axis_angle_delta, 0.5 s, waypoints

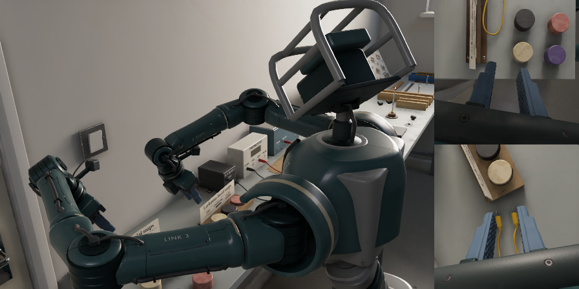R 469 -35 1003, -9 -50 -86, -99 17 1, 28. L 501 261 1058, -9 -50 -86, -98 18 0, 28. Base. Camera -238 794 1604, 55 -75 -37, -81 -58 -4

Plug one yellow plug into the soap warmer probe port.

right position: 0.0 0.0 0.0
left position: 0.0 0.0 0.0
base: 0.4 4.4 -0.1
